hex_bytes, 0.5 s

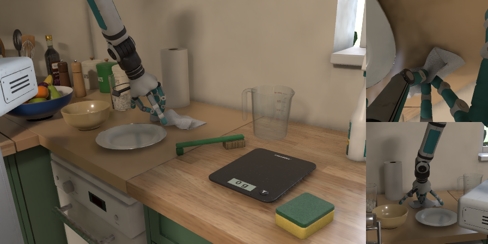R -107 336 1119, 35 90 26, 75 -44 50, 7, tips 0 -10 148, 112 -36 129, 9 9 148, -8 8 148, -111 -36 130. Camera 390, -2 32 95, 100 5 0

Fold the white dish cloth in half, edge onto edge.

83C7DE7E36CA7A484DFFF800800800800800800800800800800800800800800800
